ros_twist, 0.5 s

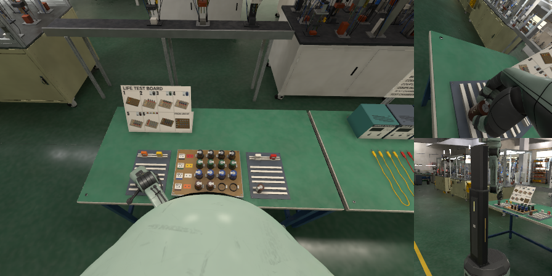R 450 332 56, 0 -1 -100, 73 69 0, 27, tips 20 33 148, 31 78 150, 8 80 150, -14 49 76. Base. Head 0 55. Camera 102 0 979, 57 0 -82, 0 -100 0

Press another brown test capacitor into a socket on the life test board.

twist: {linear: {x: 0.002, y: -0.002, z: 0.061}, angular: {x: 0.00, y: 0.00, z: 0.00}}
gripper: {position: 0.012}
thumb: {thumb_x: 0.002, thumb_y: 0.016, thumb_z: -0.006}
index: {index_x: 0.000, index_y: -0.008, index_z: -0.002}
middle: {middle_x: 0.000, middle_y: -0.010, middle_z: -0.004}
ring: {ring_x: 0.000, ring_y: 0.002, ring_z: -0.010}
cmd_vel: {linear: {x: 0.000, y: 0.000}, angular: {z: 0.000}}
head: {pan: 0.00, tilt: 0.00}
